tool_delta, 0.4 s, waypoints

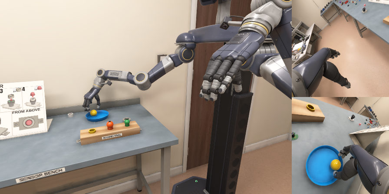R -355 379 1016, 0 100 5, -65 4 -76, 57, tips 15 11 124, 24 82 125, 6 82 125, -10 40 66, -22 39 59. L 189 105 395, 0 100 0, 90 0 43, 96, tips 15 12 123, 21 -106 124, 4 -106 125, -13 -107 122, -28 -104 102. Base. Camera 439, -1 29 96, 100 2 0

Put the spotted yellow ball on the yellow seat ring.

R499501526500499500499t500500500i500500500m500500500r500500500l500500500 L500500500 B500500500
